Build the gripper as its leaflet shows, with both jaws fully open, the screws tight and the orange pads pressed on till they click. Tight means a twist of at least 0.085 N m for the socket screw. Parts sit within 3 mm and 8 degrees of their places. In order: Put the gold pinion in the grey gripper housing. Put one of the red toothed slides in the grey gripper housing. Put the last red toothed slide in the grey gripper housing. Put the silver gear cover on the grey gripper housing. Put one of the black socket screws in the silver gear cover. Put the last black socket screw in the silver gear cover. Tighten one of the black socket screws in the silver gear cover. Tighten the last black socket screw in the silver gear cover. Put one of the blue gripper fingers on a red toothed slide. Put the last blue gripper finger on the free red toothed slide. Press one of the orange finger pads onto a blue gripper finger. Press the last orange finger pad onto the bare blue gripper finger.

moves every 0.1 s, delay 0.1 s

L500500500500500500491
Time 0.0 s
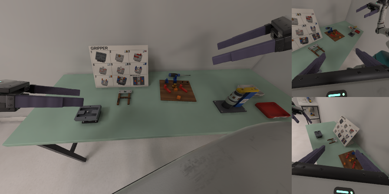C548 R563538337430556545554500584128e629560266 L445562306578551537559459431128e378569220 E477548

R500507495 L496495500501497502500
R500519487 L491486499502492504481
R500531481499501499500 L486478498503489506500
R499540479 L483475498503487508484
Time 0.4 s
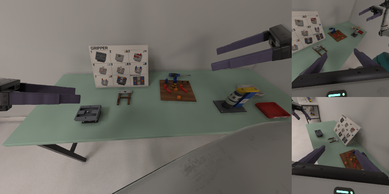C548 R563544333431556545554500584128e628565263 L442558306573553544566462435109e377567218 E477548

R498547484499501498500 L482474498504486508500
R497550492499502498500e486528467 L482474498504486508490
R496549505498502498500 L482474498504486508500
R497545519 L482473498503486508489
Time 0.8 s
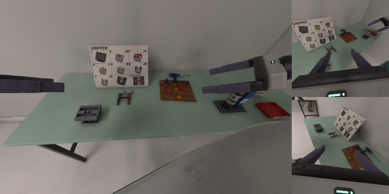C548 R561565328433559546557500582128e622579250 L434546305554558561583475450088e372557214 E477548

R497540531499501499500 L482473498503487508500
R496535538499501499483 L482474497504487508489
R496530542499501499500 L481474497504486508500
R497527544500501499464 L481474497503486508495
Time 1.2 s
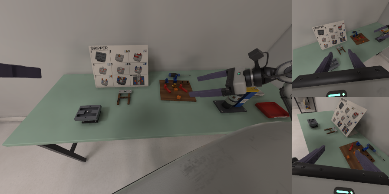C548 R559582342434560545557501582127e621582249 L426534304532560573594489468066e370548213 E477548

R497525546500502499500 L485477497503489507500
R497522548500502499479 L488481498503491506500
R496520549 L492489499501494504500
R496519549500501499483 L497496500
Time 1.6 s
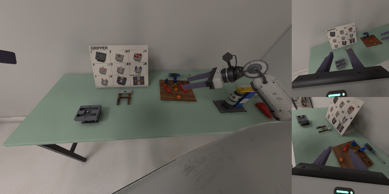C548 R558593362435561545558501582075e622577262 L420525302514559580599500483061e370540216 E477548

R497519549500502499500
R498518550500502499485
R499517548
R500516545501502499500e475508533
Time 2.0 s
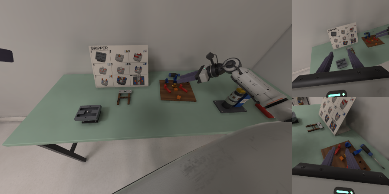C548 R556602383436563545558501581043e620571279 L419524302513559580599500484061e370539217 E477548

R499517533
R499516519
R501511508
hold
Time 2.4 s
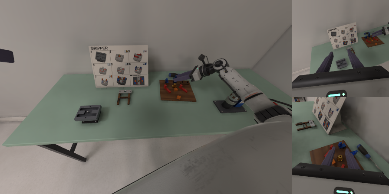C548 R555610395437563546559500581043e611575290 L419525302513559580599500484061e370539217 E477548

hold
R501499501
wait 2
R500501501
R501509502
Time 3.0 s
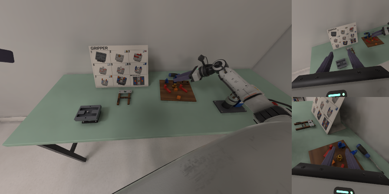C548 R555610395437563546560500580043e610575290 L419525302513559580599500484061e370539217 E477548

R502518502500500500491
R502523502 L500500500
R501524501500501500485
R500521500
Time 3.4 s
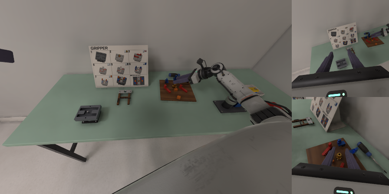C548 R556617396437563546560500580034e608578290 L419525302513559580599500484061e370539217 E477548

R500517500
R501509500
R500502501
hold
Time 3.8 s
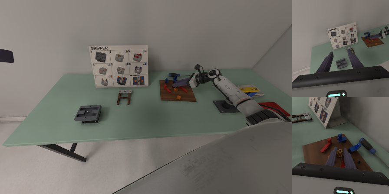C548 R556624396438563547560500580028e607580290 L419525302513559580599500484061e370539216 E477548

R500500500
hold
R500500500500500500472
hold
R500500500
hold
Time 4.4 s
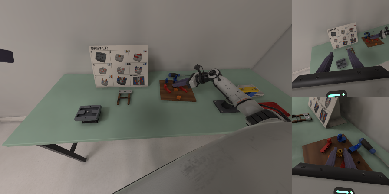C548 R556624396438563547560500580028e607580290 L419525302513559580599500484061e370539216 E477548

hold
hold
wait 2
R499485499
R497471498500499500500
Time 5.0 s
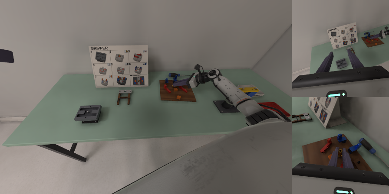C548 R556624396438563547560500580017e607580290 L419525302513559580599500484061e370539217 E477548

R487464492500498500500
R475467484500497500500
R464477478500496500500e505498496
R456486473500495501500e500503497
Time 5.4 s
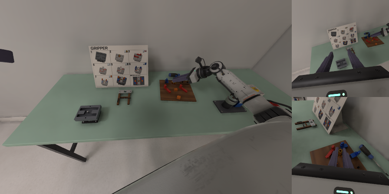C548 R550611392437563546559500581017e611575289 L419525302513559580599500484061e370539216 E477548

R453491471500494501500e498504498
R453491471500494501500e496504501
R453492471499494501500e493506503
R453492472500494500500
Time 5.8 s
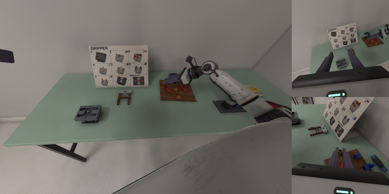C548 R530606380434563541552500585017e611577288 L419525302513559580599500484061e370539216 E477548

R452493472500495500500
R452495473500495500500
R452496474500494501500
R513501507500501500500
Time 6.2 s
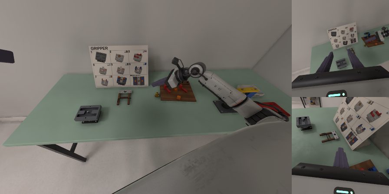C548 R509603368431563535545500589000e605580292 L419525302513559580599500484061e370539216 E477548

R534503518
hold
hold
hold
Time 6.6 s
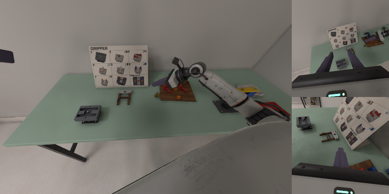C548 R512603369431563536546500589000e606579291 L419525302513559580599500484061e370539216 E477548

R505501502500505501514
R509503505501510502525
R511512507502513502500
R513521508502515503540e502515480
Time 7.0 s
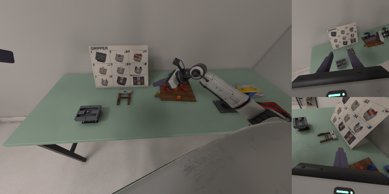C548 R514604370433562541552500585000e608579289 L419525302513559580599500484061e370539216 E477548

R513526508502515503530
R513526507502514502500
R508522505501510502500
R504517502501505501500
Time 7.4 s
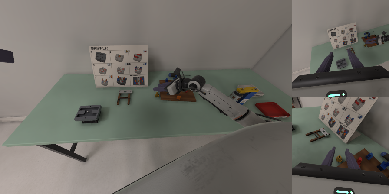C548 R519614374442558557570500572042e608586280 L419525302513559580599500484061e370539216 E477548

R502510501
hold
hold
hold
